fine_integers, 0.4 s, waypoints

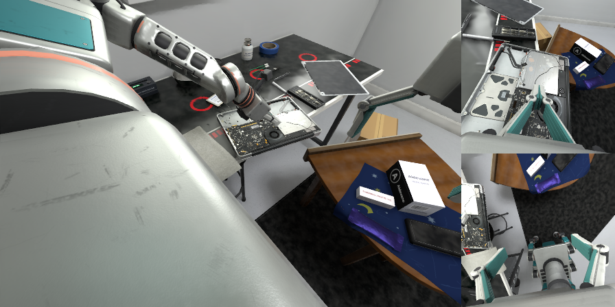R 493 47 254, 0 0 -100, 0 -100 0, 144. L 607 380 43, 67 -18 -72, -26 -97 0, 0. Camera 164 61 506, 38 50 -78, 80 -61 0
49266,4703,25399,-31413,-2,8,14387,60703,38011,4256,28006,-3708,11256,0

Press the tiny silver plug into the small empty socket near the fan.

49269,4700,25392,-31415,-1,10,14393,61088,37998,4558,28095,-3745,11140,1400
